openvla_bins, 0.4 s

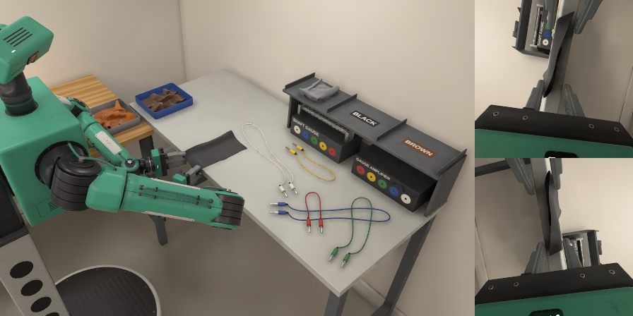R -156 56 1592, 52 -52 67, 1 -78 -62, 32. L -220 0 1662, 94 -20 26, -1 79 62, 34. Base. Camera 1891, 0 -77 -64

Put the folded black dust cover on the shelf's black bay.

126 127 125 129 133 130 30 128 126 126 128 133 131 31 128 128 128
